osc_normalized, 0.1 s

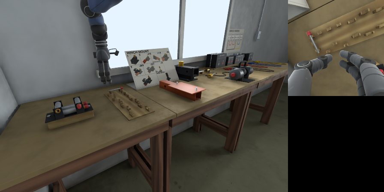R 949 110 130, 5 -1 -100, -97 24 -5, 18, tips 0 -21 177, 15 19 178, -15 20 178. Camera 177 155 311, 88 -30 -37, -34 -94 -5

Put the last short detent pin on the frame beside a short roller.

[0.127, -0.056, -0.044, 0.003, -0.008, 0.143, 0.76, 0.000, 0.000, 0.000, 0.000, 0.000, 0.000, 0.000, 0.000, 0.000]
